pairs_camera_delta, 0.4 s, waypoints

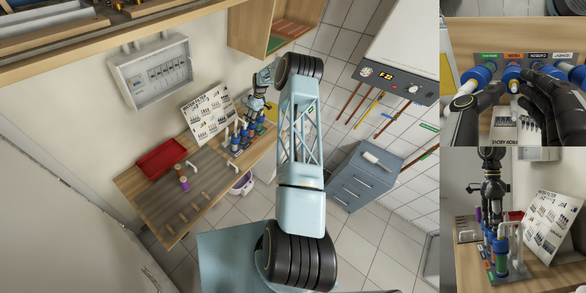R 228 -189 1249, 1 62 78, -73 54 -42, 22, tips 0 -24 176, 30 21 178, 0 22 178, -30 21 178. Camera 1045, 0 -62 -78

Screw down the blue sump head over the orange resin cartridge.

position x=+0 y=+0 z=+0 rotation rx=+0.0 ry=+0.1 rz=+0.3 grip=-9 thumb thumb_x=+0 thumb_y=+5 thumb_z=+0 index index_x=+0 index_y=-4 index_z=+0 middle middle_x=+0 middle_y=-5 middle_z=+0 ring ring_x=+0 ring_y=-5 ring_z=+0
